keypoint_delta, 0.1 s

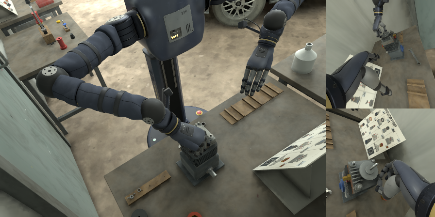R -5 690 433, 0 100 1, 97 0 -23, 2, tips 18 34 106, 19 57 109, 6 45 70, -10 41 62, -22 41 56. L 215 647 666, -14 98 -13, 50 18 85, 96, tips 15 14 122, 21 -109 123, 4 -109 124, -13 -109 121, -28 -107 100. Base. Camera 894, -12 74 66, 99 16 0

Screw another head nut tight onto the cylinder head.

R500500501496500501505500499t502498500i498505500m500500500r500500500l500500500 L500500500t500500500i500500500r500500500l500500499 B500500500
